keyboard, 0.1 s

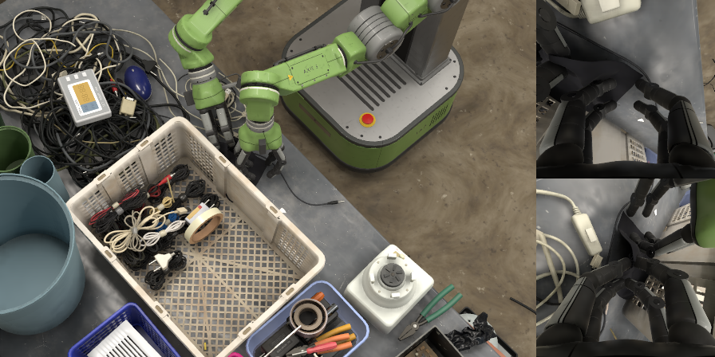R -82 1758 879, 28 66 -69, 0 -72 -69, 0, tips 18 1 145, 18 17 146, -18 4 148, -18 -7 148. L 1 1771 819, 0 97 -26, 99 3 13, 26, tips 18 21 147, 18 -21 146, -18 -21 146, -18 21 146. Camera 1795, 1 91 41, 100 -1 0

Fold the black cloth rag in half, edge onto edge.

R> x1 L> f2
